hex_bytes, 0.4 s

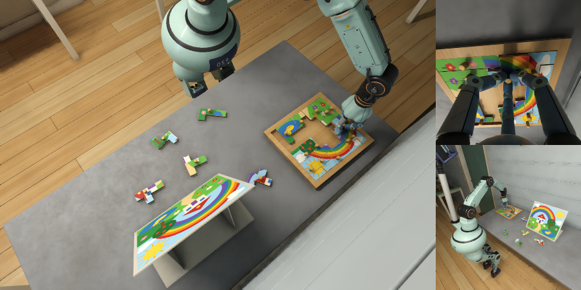R 442 886 491, -1 100 -1, 4 -1 -100, 8, tips 0 -12 146, 10 6 146, -10 5 146. Base. Camera 932, -2 91 42, 100 2 0

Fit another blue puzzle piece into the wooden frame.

7FC7F783D800800800FFF800800800800800800800800800800800800
